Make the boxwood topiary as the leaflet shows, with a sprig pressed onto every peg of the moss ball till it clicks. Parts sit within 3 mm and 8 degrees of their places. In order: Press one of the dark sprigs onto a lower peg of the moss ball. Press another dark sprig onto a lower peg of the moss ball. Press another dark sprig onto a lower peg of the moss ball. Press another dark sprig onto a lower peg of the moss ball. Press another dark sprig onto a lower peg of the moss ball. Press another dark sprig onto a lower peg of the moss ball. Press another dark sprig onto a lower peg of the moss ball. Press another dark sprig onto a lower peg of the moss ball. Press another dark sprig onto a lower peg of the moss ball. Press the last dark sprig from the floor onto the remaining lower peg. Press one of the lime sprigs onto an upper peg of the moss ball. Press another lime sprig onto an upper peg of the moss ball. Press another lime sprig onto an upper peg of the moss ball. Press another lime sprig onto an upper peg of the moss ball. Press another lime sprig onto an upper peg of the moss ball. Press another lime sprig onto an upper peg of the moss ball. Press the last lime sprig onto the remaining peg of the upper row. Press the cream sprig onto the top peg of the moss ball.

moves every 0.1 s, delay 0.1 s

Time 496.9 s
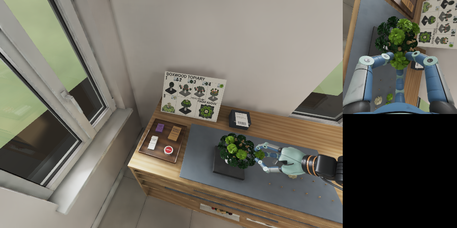C548 R590633317459572556549466580030t500477646i520511646m479512646e581513255 E515548

hold
R500500500
hold
hold
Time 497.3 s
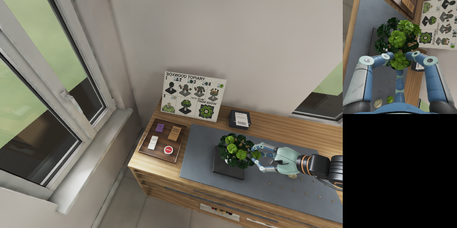C548 R590634317459572556549466580030t500477646i520511646m479512646e581514255 E515548

Rt500507498i490496497m510494496
R499501502t500508497i489496496m511493495
R497502503501500500500i489495496
R497503504
R498504503
